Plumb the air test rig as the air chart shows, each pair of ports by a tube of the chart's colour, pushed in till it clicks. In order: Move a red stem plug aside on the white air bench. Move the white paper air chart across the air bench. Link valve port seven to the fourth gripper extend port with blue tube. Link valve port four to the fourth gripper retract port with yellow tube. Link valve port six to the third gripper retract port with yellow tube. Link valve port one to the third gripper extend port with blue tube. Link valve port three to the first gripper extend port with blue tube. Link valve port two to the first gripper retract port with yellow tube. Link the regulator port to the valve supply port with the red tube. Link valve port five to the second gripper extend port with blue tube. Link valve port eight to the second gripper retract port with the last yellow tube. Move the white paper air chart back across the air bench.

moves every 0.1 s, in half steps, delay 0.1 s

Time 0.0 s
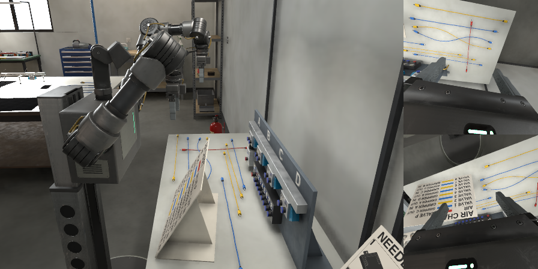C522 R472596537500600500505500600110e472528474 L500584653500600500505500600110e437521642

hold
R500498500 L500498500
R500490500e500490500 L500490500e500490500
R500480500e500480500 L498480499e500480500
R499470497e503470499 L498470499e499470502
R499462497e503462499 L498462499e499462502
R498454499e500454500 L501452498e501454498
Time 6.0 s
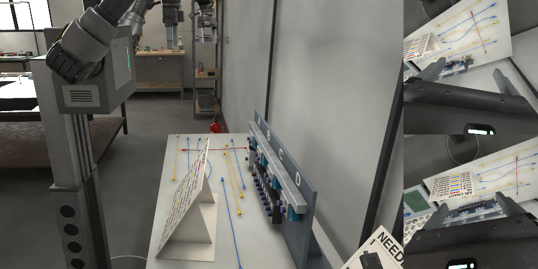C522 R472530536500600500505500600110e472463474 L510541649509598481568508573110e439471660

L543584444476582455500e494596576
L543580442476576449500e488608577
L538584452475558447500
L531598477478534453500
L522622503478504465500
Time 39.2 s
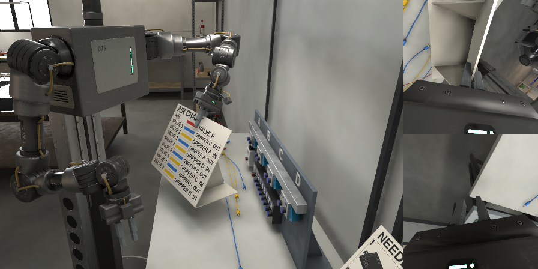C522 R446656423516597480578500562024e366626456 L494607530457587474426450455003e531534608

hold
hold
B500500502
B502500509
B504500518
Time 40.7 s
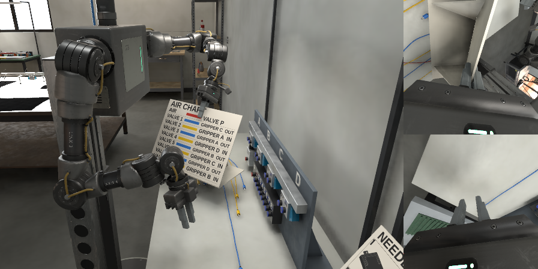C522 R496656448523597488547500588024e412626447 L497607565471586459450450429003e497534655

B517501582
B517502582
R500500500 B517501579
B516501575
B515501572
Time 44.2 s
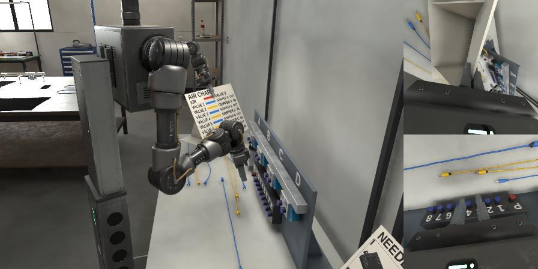C522 R541656515526596503489500599024e470626465 L519611668539587469569450447003e433538685

L584514555501460498500
L584516543501462498500
L582516531501462498500e566510472
L582516519501462498500
L583516506501460498500
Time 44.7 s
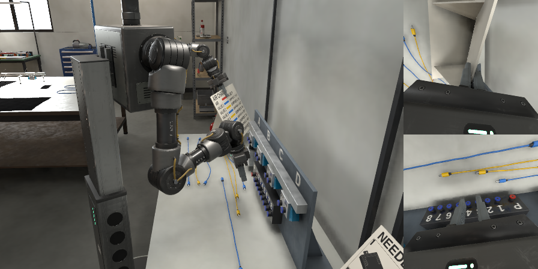C522 R541656515526597503489500599024e470625465 L539615680547587484583450473003e449541678

L582520491498462499500
L585524479498462499500
L581532470500466500500
L576538464500470500500
L562540467501480498500
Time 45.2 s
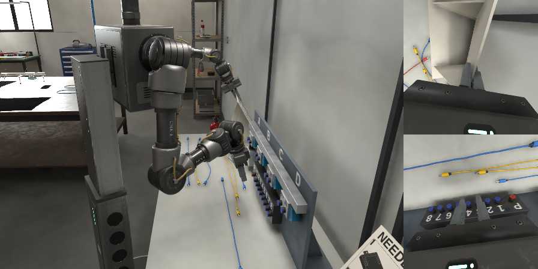C522 R541656515526597503489500599024e470625465 L560622678549587500587451501003e468547665

L550540474501488498500
L534534486501494498500
L523526493
L511514497500498500500
hold
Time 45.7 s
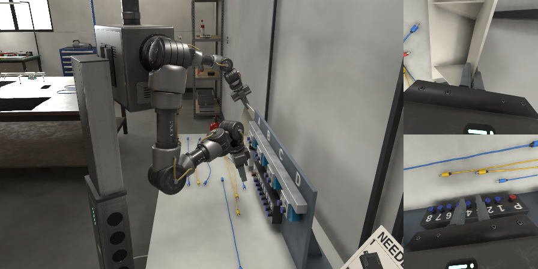C522 R541656515526597503489500599024e470625465 L569631674550587504586450508003e478552653

L501500498
hold
hold
hold
L500498500499500497500
L500500500501500498540
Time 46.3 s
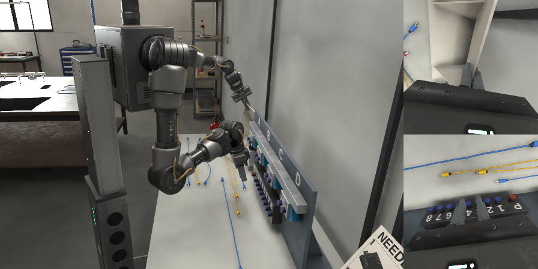C522 R541656515526597503489500599024e470625465 L570631673549587505587451509003e479552653

L498500499500500500540
L499498497500502500540
L498500499500500500530
L500500500
hold
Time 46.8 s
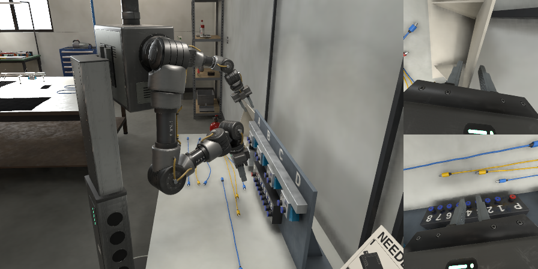C522 R541656515526597503489500599024e470625465 L570631673550587505586450508045e478552653

hold
hold
L492486498
L485472498
L474454501
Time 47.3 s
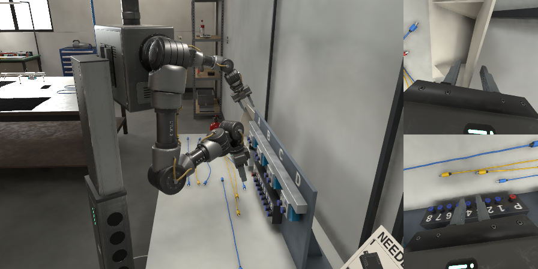C522 R541657515526597503489500599024e470625465 L569629673550587505586450508045e476551656

L462446498
L439452496503498499500
L416468492507496500500
L399482486504498500500e407488570
L393488480
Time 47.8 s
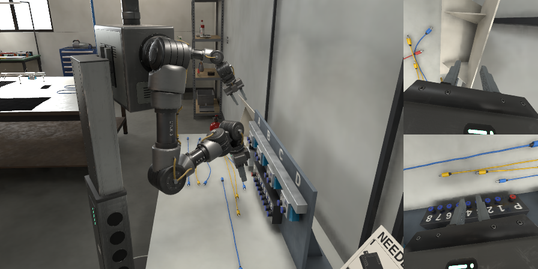C522 R541657515526597503489500599024e470626465 L552619671550586509586449508045e458547673

L390494478496502502500
L388494477495502501500
L387494479495502501500
L387492479496502500500
L387492479497502501500
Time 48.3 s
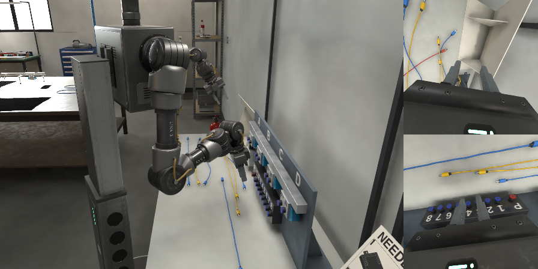C522 R541656515526597503489500599024e470626465 L525617666550586506586449509045e434546684

L390494478
L393494480497502501500
L402494481e417486510
L414494483
L434494486
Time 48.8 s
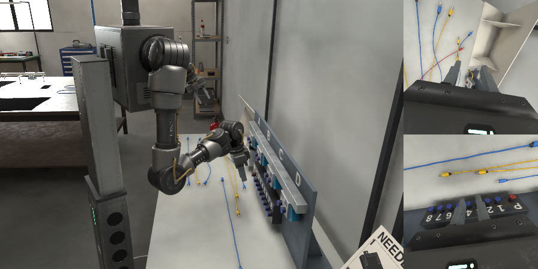C522 R541656515526597503489500599024e470626465 L500614662551586505586449508045e412544688

L463498492
L488500497
hold
hold
hold
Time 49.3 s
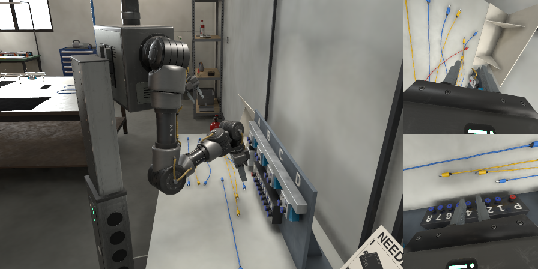C522 R541657515526597503489500599024e470626465 L495614660550586505586450508045e408543688

hold
R509504517502500489500
R516510535503500479500
R520512547503500472500
R519512549504500470500
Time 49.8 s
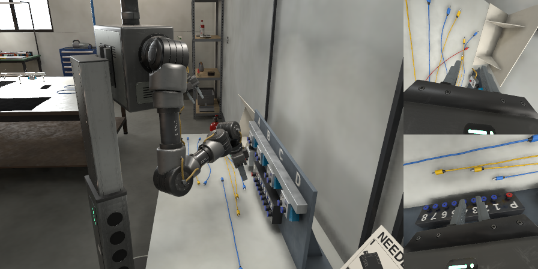C522 R543658521538593504489501599024e484622454 L495614661550586505586450508045e408543688

R515514542506500475500
R511514528505500480500
R505508515503500488500
hold
R496502500
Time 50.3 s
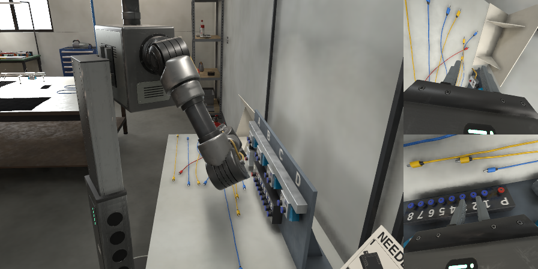C522 R546660527552585505490500599024e517610447 L496614661550586505586450508045e408543688

hold
hold
hold
hold
R501502503
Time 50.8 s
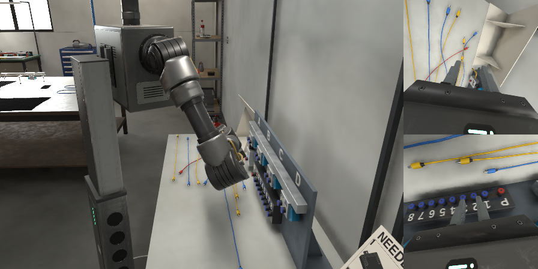C522 R546660527551586505490500599024e516610447 L496614660550586505586450508045e408543688

hold
hold
hold
hold
L504500500500498500500
L522496499497494493500
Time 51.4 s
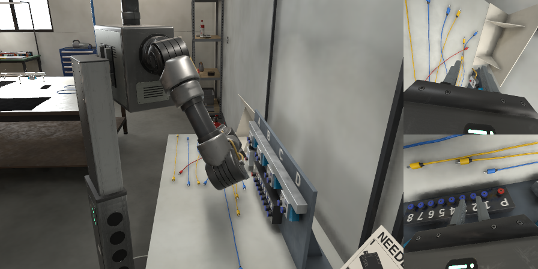C522 R546660527551586505490500599024e517610447 L496614661550586505586450509045e408543688

L549492497495486485500
L573488495490476478500e529532494
L597484493485466470500e538552490
L611480497478456463500e543564484
L620478502472446457500e542574481
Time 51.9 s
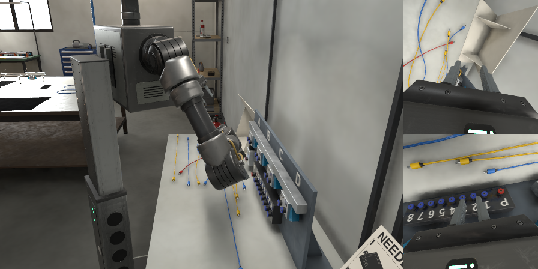C522 R546660527551586505490500599024e516610447 L515611660565576510570436533045e416552686

L617478512463436452500e538586472
L604484525456424453500e537600462
L584498543449414453500e533610450
L555520559442404456500e523620439
L519550572438398463500e512622430
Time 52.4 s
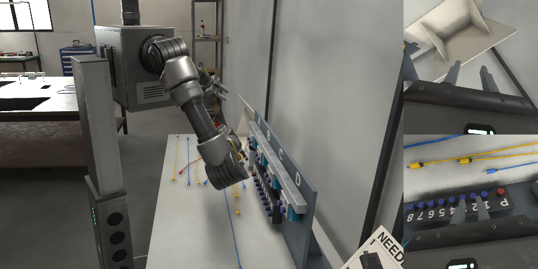C522 R546660527551586505490500599024e516610447 L538610667576556533505445583045e425576676

L480578576438392472500e503618422
L443606571438392479500e492610416
L413628560441392485500e483600415
L390638543447396491500e477586418
L379636523453404500500
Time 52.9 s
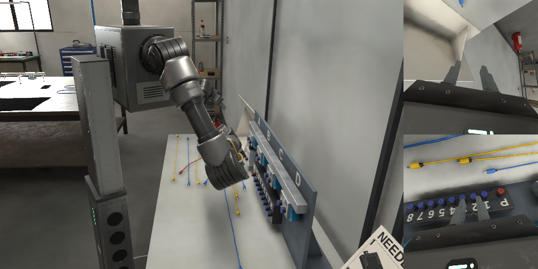C522 R546660527551586505490500599024e516610447 L524636683543570557424493565045e423603655

L380624505460416504500
L392606493468430506500
L414580488478448505500
L441552490485466505500
L471524494
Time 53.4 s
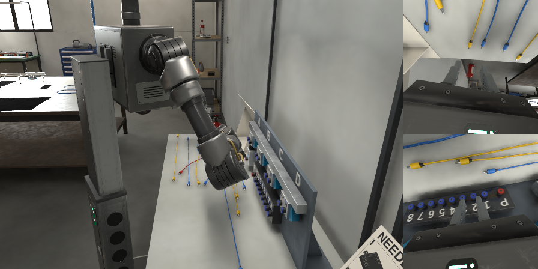C522 R546660527551586505490500599024e516610447 L500660682510585551402500518045e418613642

hold
hold
L500500500
L500500500500498500500 B498500496
B494500486
B488500472
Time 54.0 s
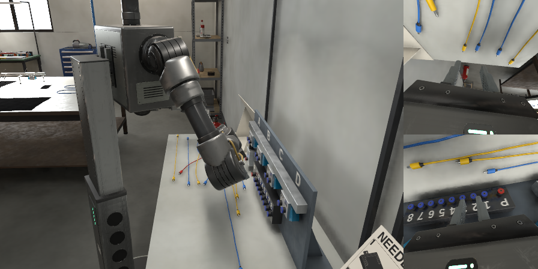C522 R546660526551586505490500600024e514610446 L500661681508586551401500516045e419613641

R499498495 B483501458
L498496495 B478501447
L500496496500502500500 B474502438
R498500499 L501500498 B471502431
B469502426
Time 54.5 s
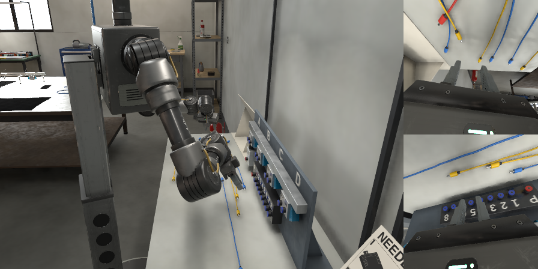C522 R533660499551586496509500600024e484610424 L517660660518586548406500534045e431613635

R498498499 L500500500 B467502424
B467502423
B468502426
R500500500 B471502430
B474502438
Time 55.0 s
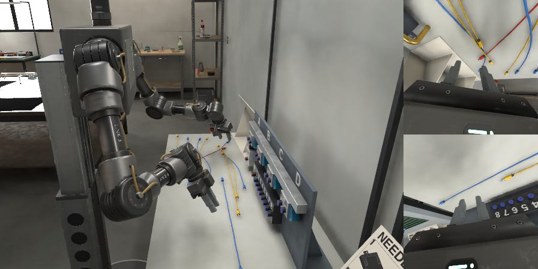C522 R505660463548586482536500593024e438610405 L534660623530586542419500559045e445613623

B478501448
L502502504 B482501460
R502500504 B487501472
L500502502 B493501485
L498502504
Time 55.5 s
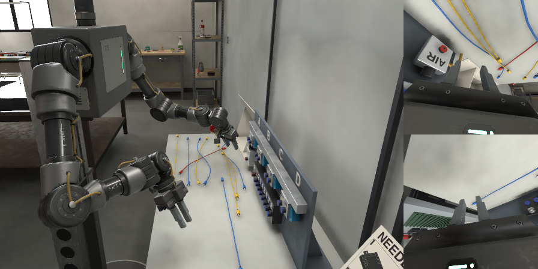C522 R485660447545586474550500587024e414610401 L539660600536586536430500571045e450613615

hold
R504502502
hold
hold
R498498500
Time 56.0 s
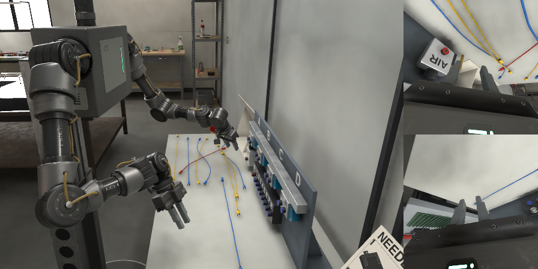C522 R485660448545586474550500586024e414610401 L539660601536586536430500571045e449613616

hold
hold
hold
L500500500
hold
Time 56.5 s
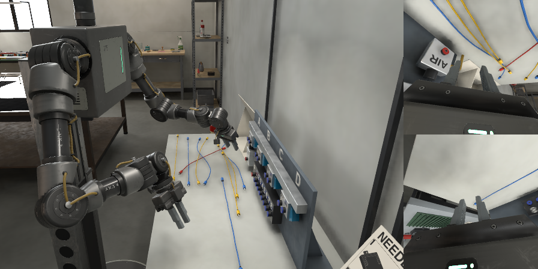C522 R485660448545586474550500586024e414610401 L539660601536586536430500571045e449613616

R510502495500506500500 L497500494500496500479 B500500500
R527508486498516498500 L493504485500486500500
R548512476498528498500 L487508467500476500500
R569512466496536498500 L481510445500470500500
R585512458496540498500 L475512426500466500500
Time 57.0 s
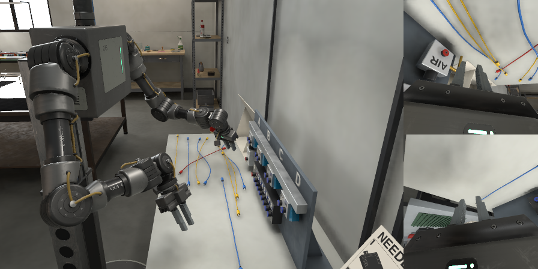C522 R491662444542585468561500579024e419612406 L537661596532586540422500563024e453612613

R596508451496542496500 L470516412500464500500
R598508447496542496500 L470520410500464500500
R596510449496542496500 L470524412500464500500
R588514452496542496500 L471528420500464502500
R575520459494540497500 L472530430500464502500
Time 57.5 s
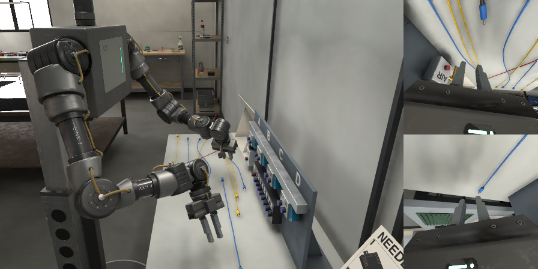C522 R514665432529583452585501553024e438611416 L530666575519586548407500536024e462612598

R559526467494540497500 L475532444500466500500
R546532474494542497500 L478532456500466500500
R532532481496540496500 L481530470500466500500
R521530486496536496500 L486524481500470500500
R511524491496530496500 L491516493500478500500
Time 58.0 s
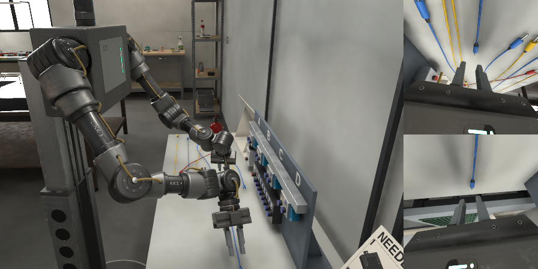C522 R527672425511580441598501520024e454607428 L524674564504586552400500507024e464612582

R503518494498520498500 L494510497500484500500
R500510498500512498500 L498506498498490500500
L498502500
hold
hold
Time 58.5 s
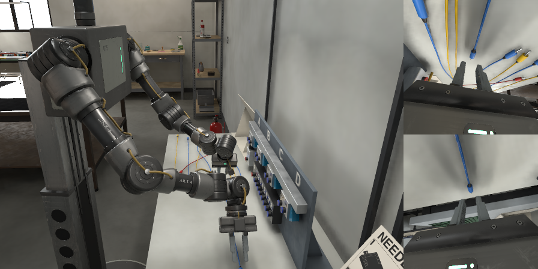C522 R528676424504579439600500507024e457606432 L523676563498586551400500497024e465611580

hold
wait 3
R498500500 L500502500
hold
R498498500
hold
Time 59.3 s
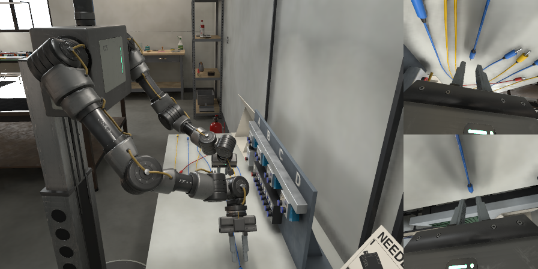C522 R527676424504579439600500507024e457606432 L523676563498586551400500497024e465611580

hold
R500500500
R502508498500502500500 L500506500500498498500
R506522495498504500500 L500520498
R506532495498506500500 L500530496502498500500
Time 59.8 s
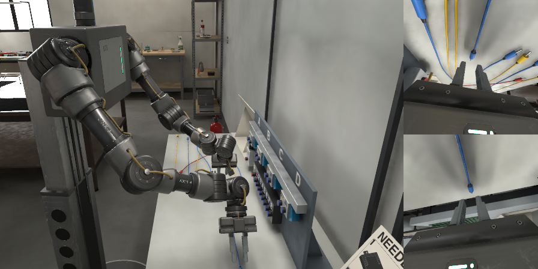C522 R528677424504579438600500506024e458605433 L523678563499586551400500496024e464611579

R506536497 L500536496502498500500
R502534500500504500500 L500532498
R500526500 L498526498
R500514500 L498514500
hold
